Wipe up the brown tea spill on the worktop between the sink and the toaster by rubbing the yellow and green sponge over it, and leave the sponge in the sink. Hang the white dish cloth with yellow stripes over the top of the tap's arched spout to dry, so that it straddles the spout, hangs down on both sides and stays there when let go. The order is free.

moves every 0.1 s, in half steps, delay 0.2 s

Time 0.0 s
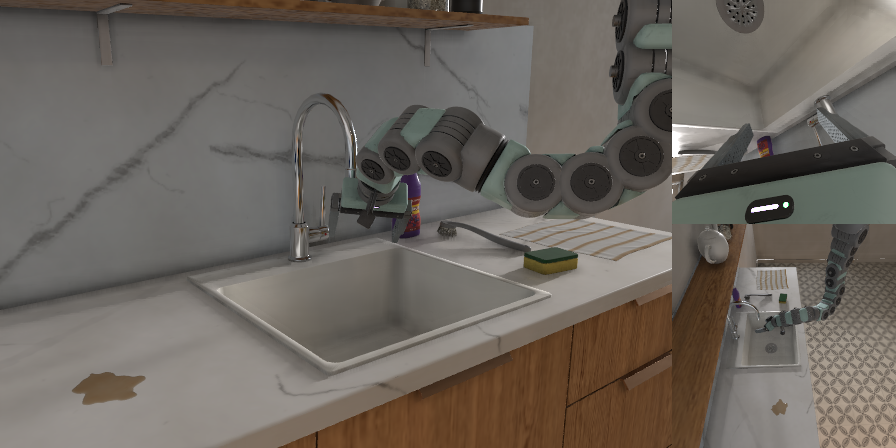C514 R512574523489569572401488496110e566537443

hold
B497498500
B488492500
B477484500
B467476500
B459471500
B453467500
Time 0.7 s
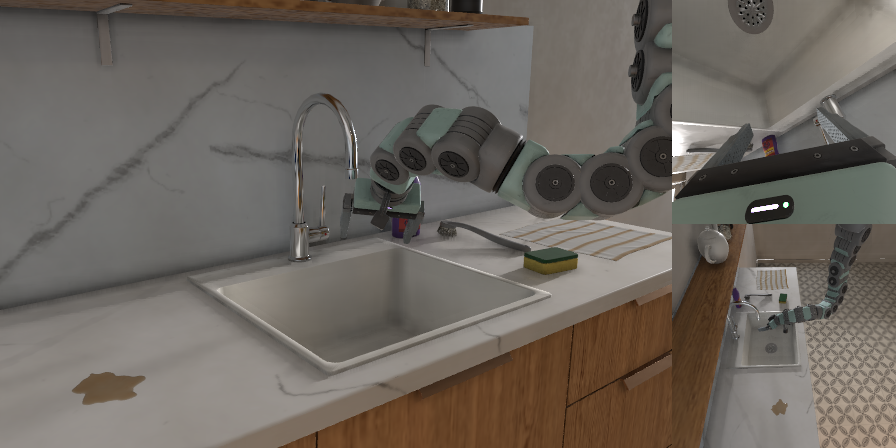C514 R520574521489569572401488496110e571537441

B450465500
B451465500
B455468500
B461472500
B468478500
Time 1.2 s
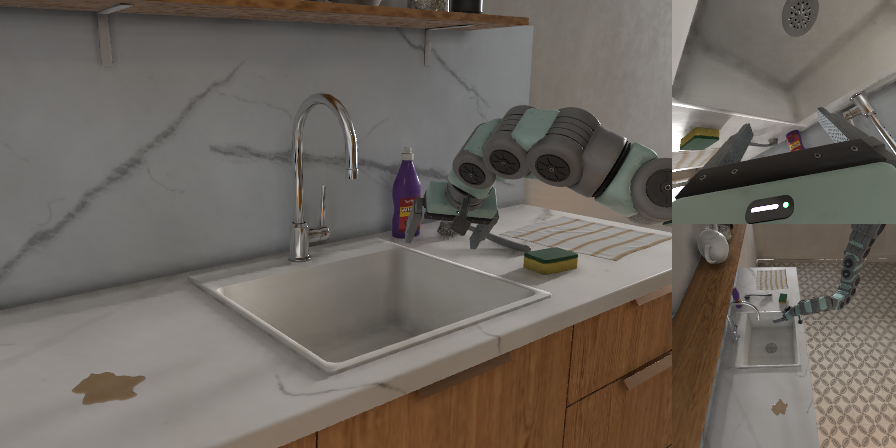C514 R550574511489569572401488496110e601537431

B478485500
B490493500
hold
hold
hold
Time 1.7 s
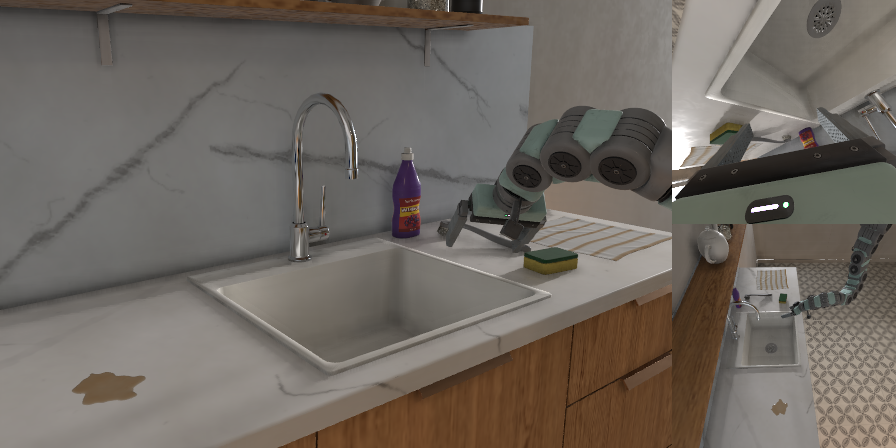C514 R565574506489569572401488496110e618537425

hold
R509496511497508508460
R519494525494516513460
R527492535492522519460
R527492538490524522460
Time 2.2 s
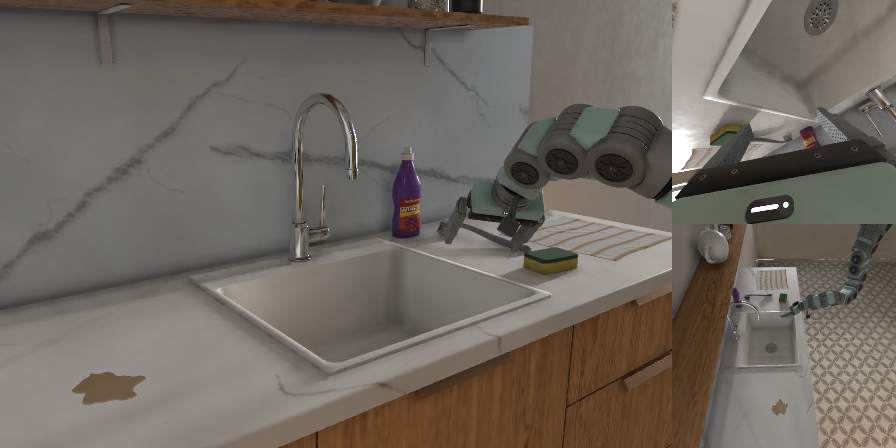C514 R565573508489570571401485500110e618536426

R531494540488526525461
R531494543490528525500
R534494542490528525500
R530494542490528525500e489486519
R530494545489528524500e485484521
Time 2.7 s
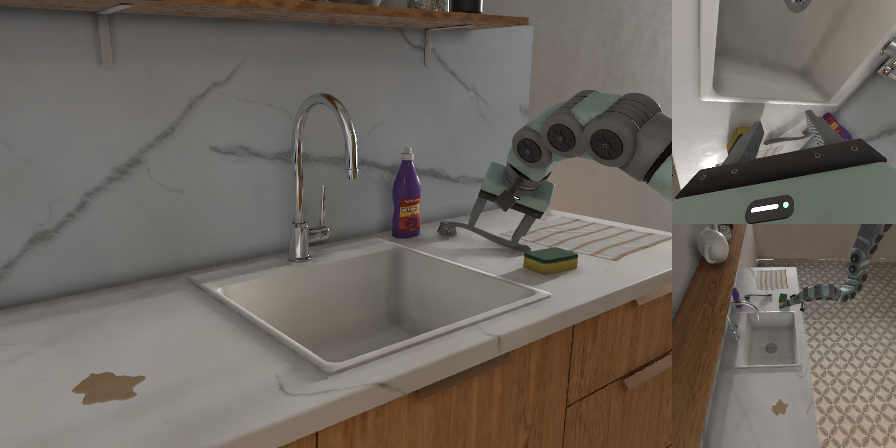C514 R573572518490574566410465525068e617534431

R531496543488528525500e488484525
R535496541489528527500e492484526
R535498541490528525500
R533500540489528524500
R535498541489526524500
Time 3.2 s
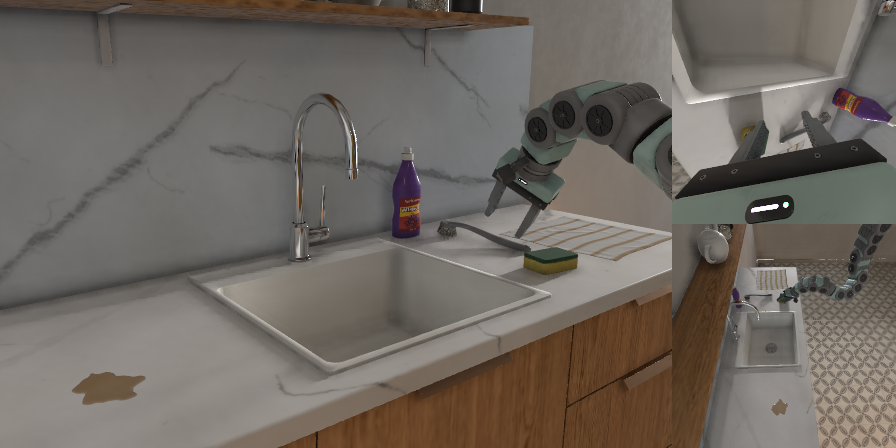C514 R582570530488578561430450551060e615530437

R533498540489526524500
R532502539489528524500
R533500540489528524500
R536500539490528525500e496482538
R537502542489528527500e496480541
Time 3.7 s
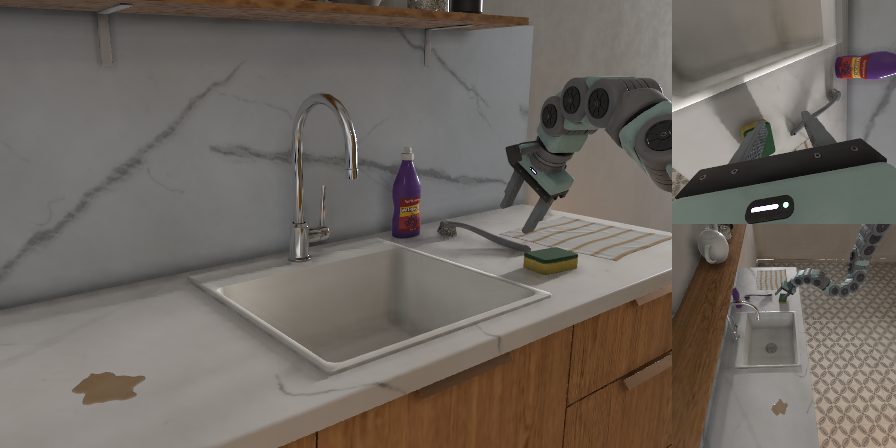C514 R591570541485581556458444571060e613526447

R535504541488526525500
R537504545489526524500
R537506545490528525500
R538506543490528525500
R541506540489528524500
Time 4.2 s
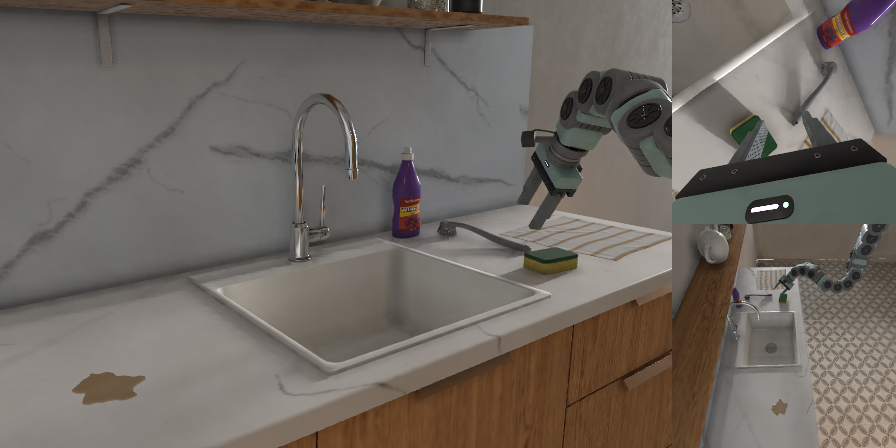C514 R600572552480583552490446583060e614522458

R539508539488528525500
R539510539489526527500e519486550
R540510541490526525500
R538510543489528524500
R540512541488528525500
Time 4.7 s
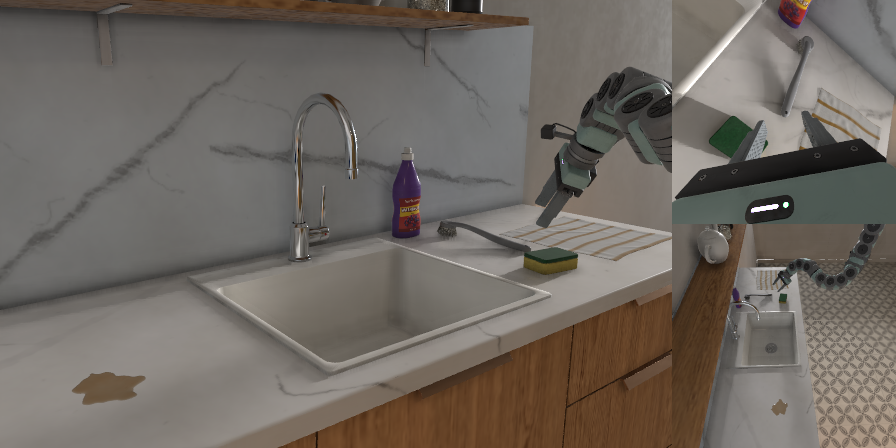C514 R610574563473583550524456586060e618519472

R540514541489528527500
R542514541489526527500
R541516540490526525500
R544516545490528525500
R542516545490528525500
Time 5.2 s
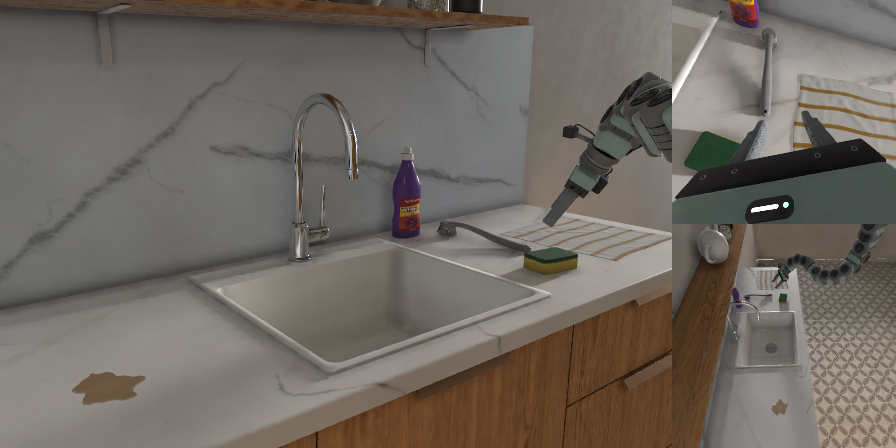C514 R621578575467581548554474580060e627519485

R546512546490528525500
R542514541489524524500
R534514533492518519500
R521510522495514514500
R509506508
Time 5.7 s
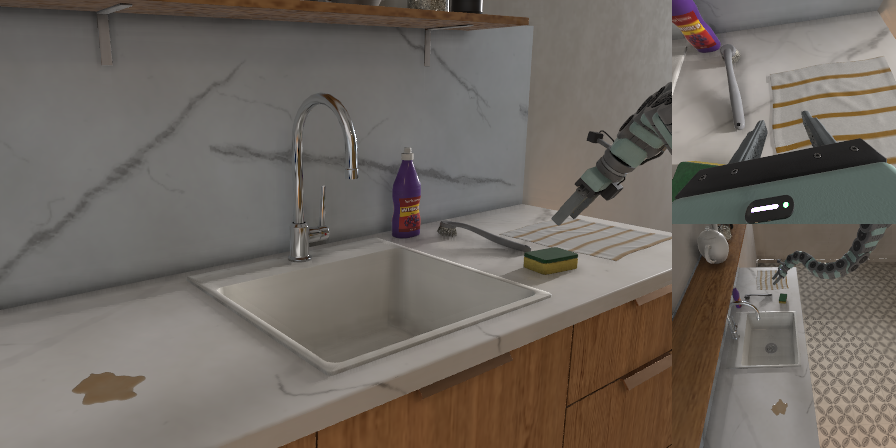C514 R632582587461578549575496566060e642520497

hold
hold
hold
hold
R494520513500502500500
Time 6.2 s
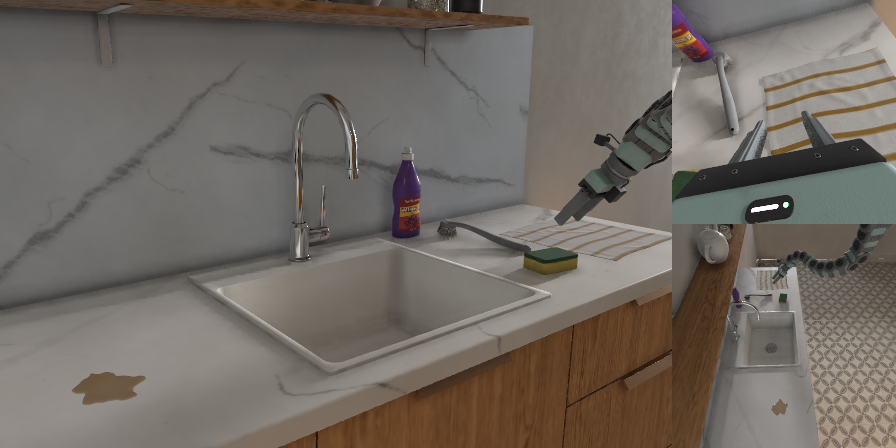C514 R634583588460577550578500562060e647520499

R486542524
R485548521
R489544512
R495538504
R500530500500502500460
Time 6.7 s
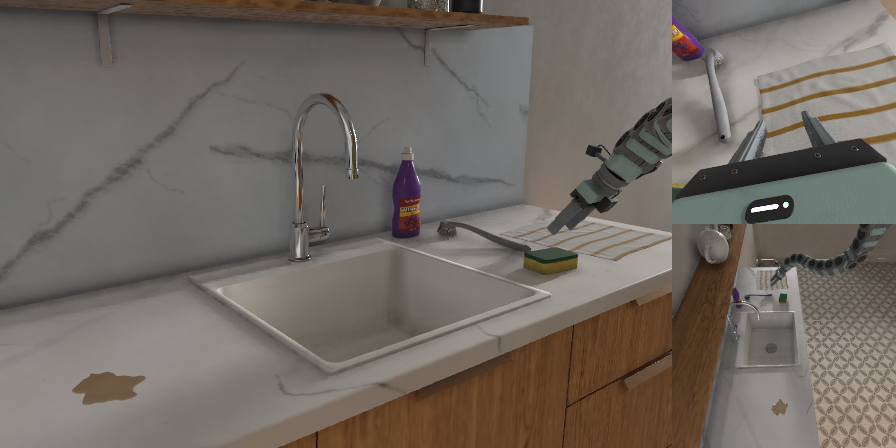C514 R631591593460577550579500562060e651523502

R499518497500502500460
R501508498500500500460
R502504501
R502504501500500500490
R501504498500500500490
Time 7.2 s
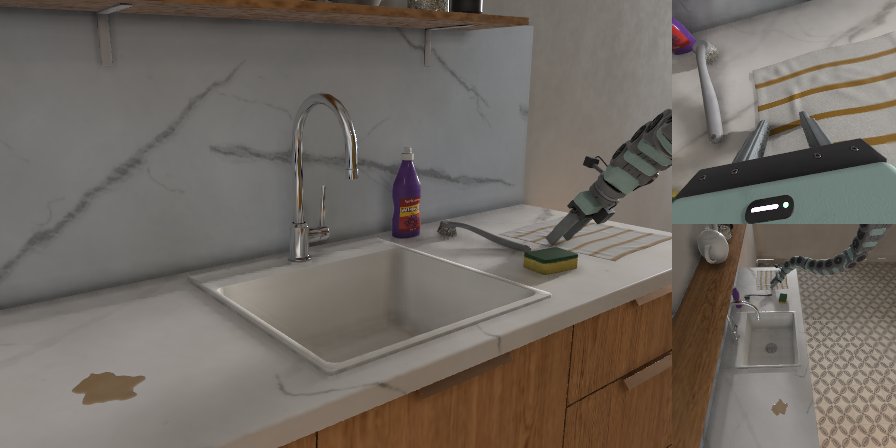C514 R631596593461577550579500561049e653525502

R499504497500500500490
R501504498500500500490
hold
R501504498498500499500
hold
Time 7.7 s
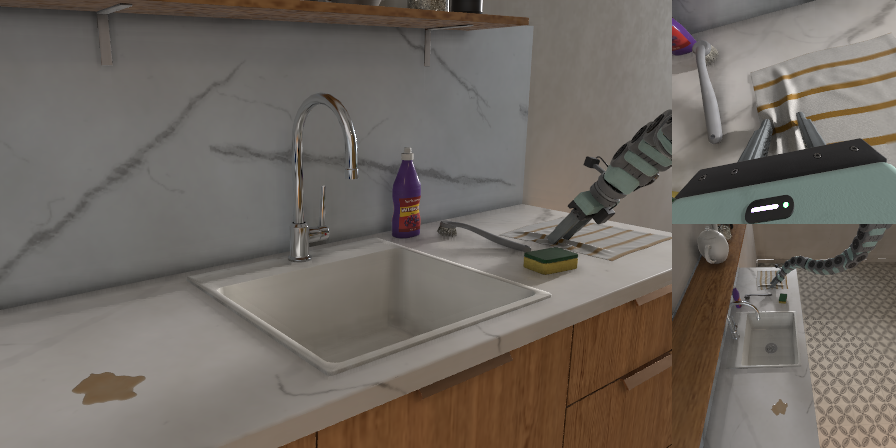C514 R631596593461576551579500561043e654525502

hold
hold
R499504497500500500490
R499504497500500500490
R501504498500500500490
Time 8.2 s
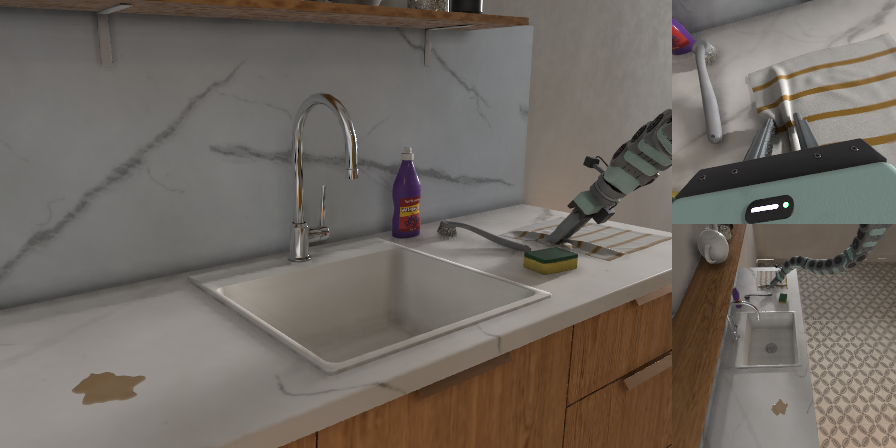C514 R631596593461577551579500561029e654525503

R501504498498500499490
R501504498498500499492
R501504498500500500493
hold
R501504498498500499495
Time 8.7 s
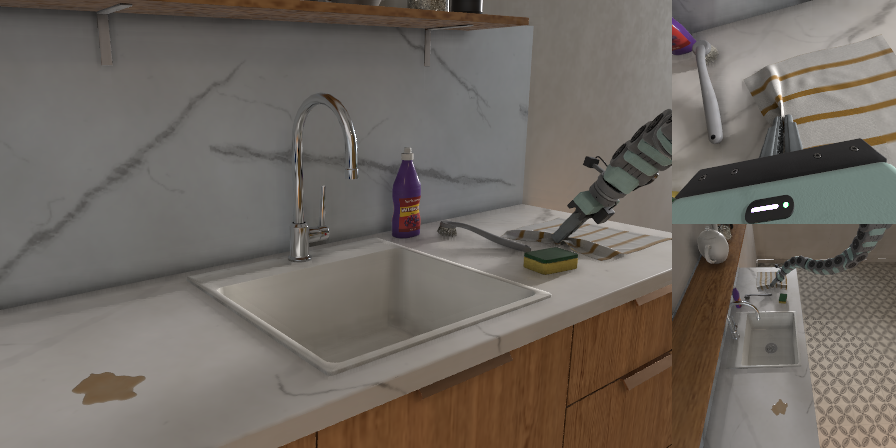C514 R631596593461577551579500561004e653525502

hold
hold
R501498498500500500500
R500472500502500501500e488486497
R498438503503500502500e475474495
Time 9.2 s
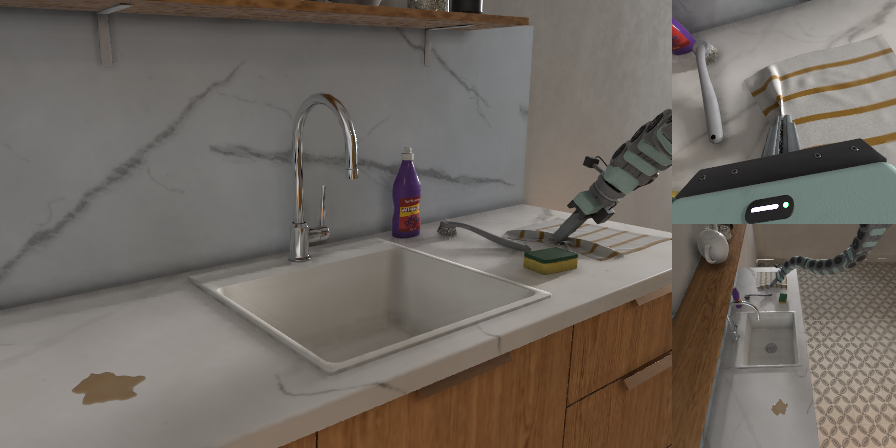C514 R631596593461577550579500561002e653525502

R492410509505500503500e465458498
R482398512507500505500
R471394521505498506500
R463394533507498505500e479462517
R459396532507500505500e480470518
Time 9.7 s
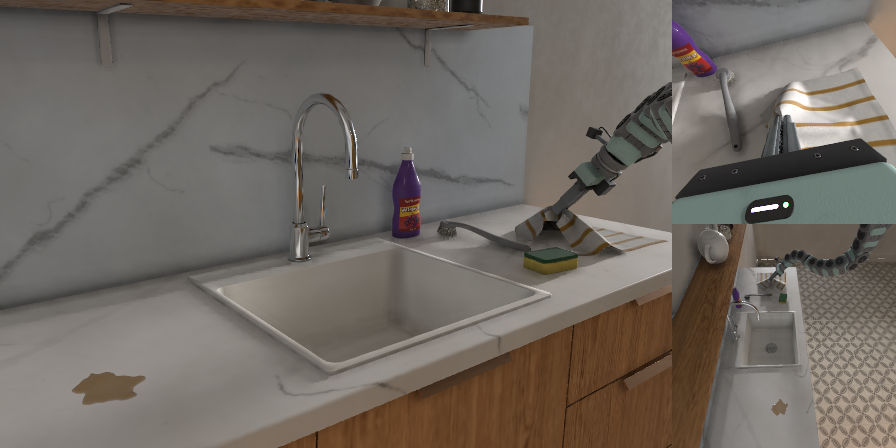C514 R629576595459573554580500561002e646518501

R456394528505500506500e477468516
R455392523505500506500e474458516
R458390520507502505500e472456517
R459390513507502505500e473458515
R463388511507500505500
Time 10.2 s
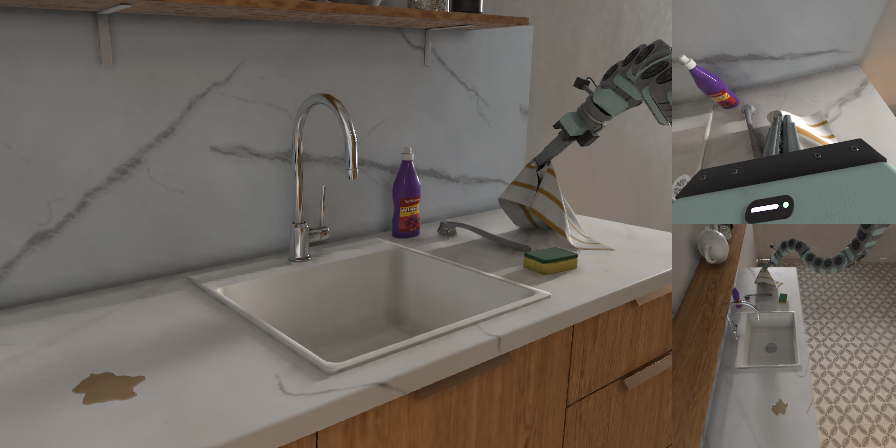C514 R619548602456568558580500560002e640508505

R455392506504500505500
R442402497504500505500e462460506
R427408487505500503500e450466495
R417420480505500503500
R405436472504498505500
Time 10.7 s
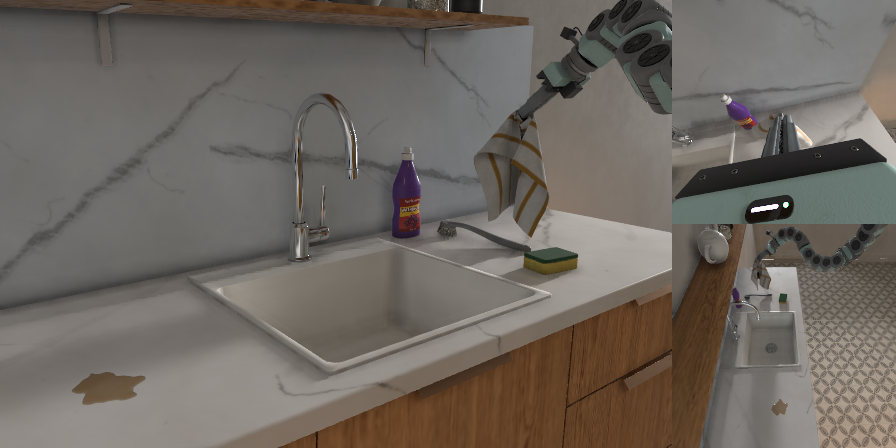C514 R607520603454563562580500559002e632496508

R401452464
R397464459503498502500
R398472455
R397480452502498501500
R395482452503496502500e440500457
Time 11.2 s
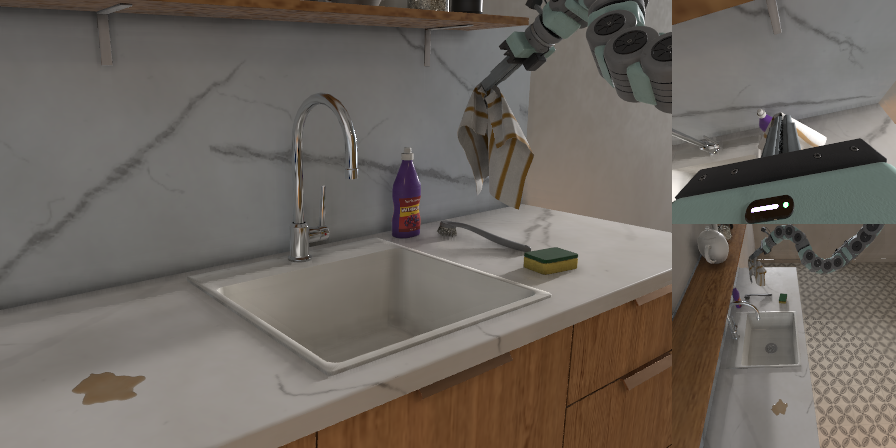C514 R582505594451560563580500560002e615489501

R396482451
R400482449503498502500
R398480450503496502500
R397484452
R399482453502496501500
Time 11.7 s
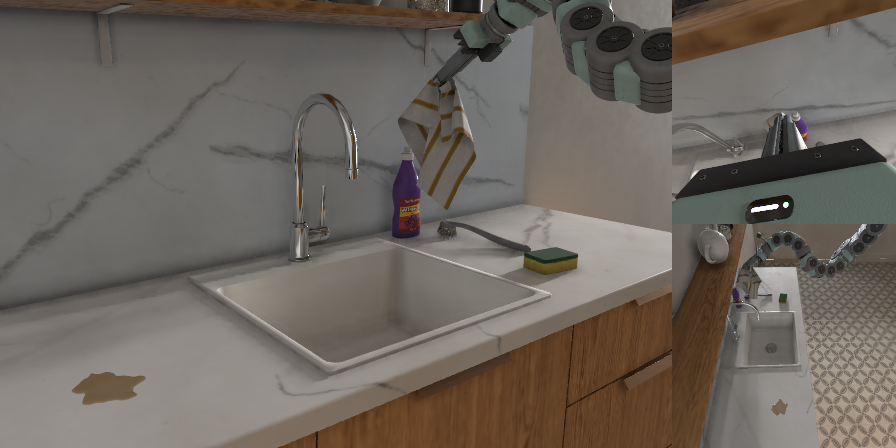C514 R554500580449558563578500562002e598487488

R401482450
R409484453502496504500
R416486457
R437492469502498501500
R460492480502498501500
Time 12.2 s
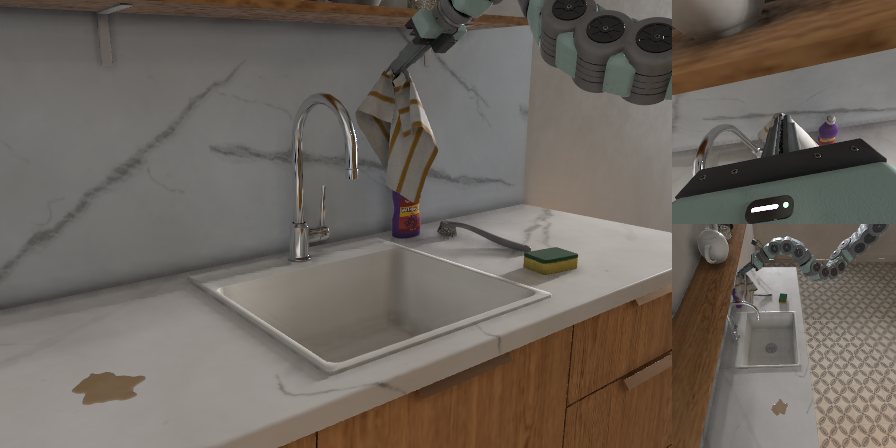C514 R529496568447557563576500565002e586484479

R486498493
R497500498
hold
hold
R480500486
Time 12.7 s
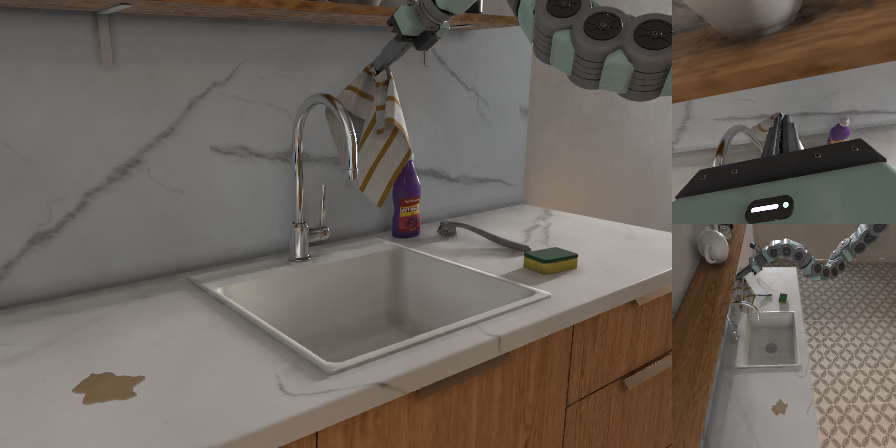C514 R521495564446556563576500565002e583483476

R460498470
R443498459
R438500456
R435498453
R435498453
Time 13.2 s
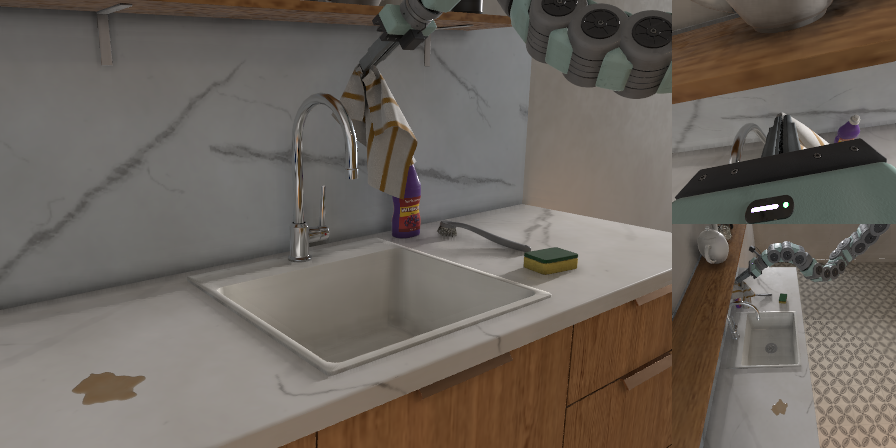C514 R512495558446556563576500565002e580483473

R433502452
R435504453
R436500456
R434500458
R434500455e478480493
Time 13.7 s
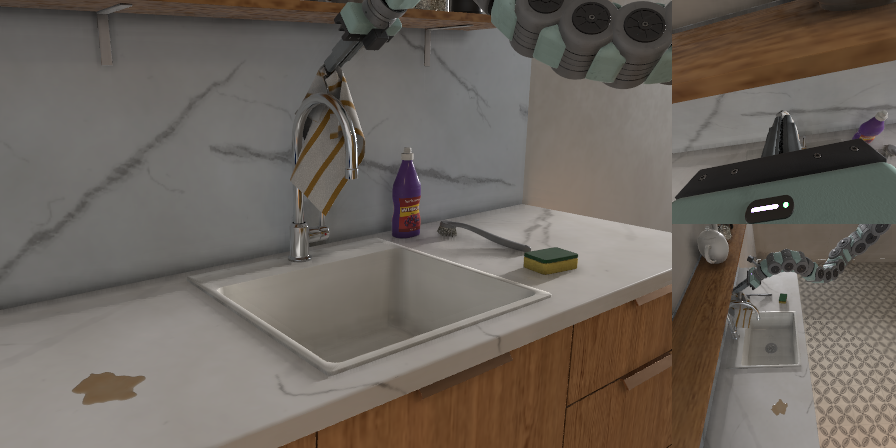C514 R495495545446556563576500565002e572481468

R436508452
R442516453
R449530458
R459540467
R466546475
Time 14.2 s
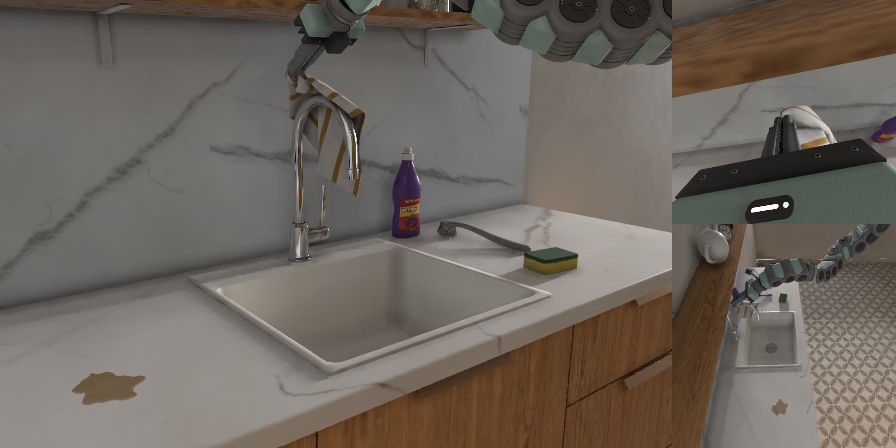C514 R478498534446556563576500565002e565477465

R474550482
R479554485
R483552486
R485540487
R490522493
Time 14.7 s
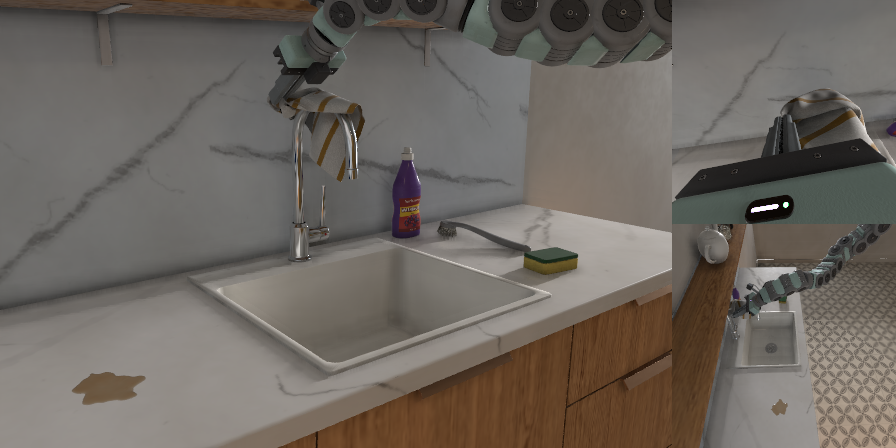C514 R471511528446556563576500565002e562481464

R497508498
hold
hold
hold
hold
